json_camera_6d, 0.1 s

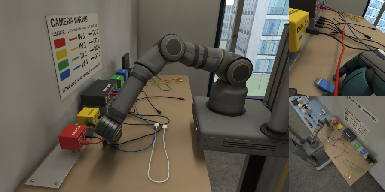R -142 179 783, -43 68 59, 52 -35 78, 16, tips 13 19 105, 13 60 106, 5 37 62. Base. Camera 495, 1 -91 -41
{"arm": {"position": [-0.142, 0.179, 0.783], "rotation": [-0.736, -0.645, 0.204, 0.520, -0.346, 0.781], "gripper": 0.016, "thumb": [0.013, 0.019, 0.105], "index": [0.013, 0.060, 0.106], "middle": [0.005, 0.037, 0.062]}, "base": [0.000, 0.000, 0.000]}

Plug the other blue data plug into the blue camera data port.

{"arm": {"position": [-0.145, 0.181, 0.788], "rotation": [-0.736, -0.644, 0.206, 0.521, -0.346, 0.780], "gripper": 0.018, "thumb": [0.013, 0.018, 0.105], "index": [0.013, 0.060, 0.105], "middle": [0.005, 0.037, 0.062]}, "base": [0.000, 0.000, 0.000]}
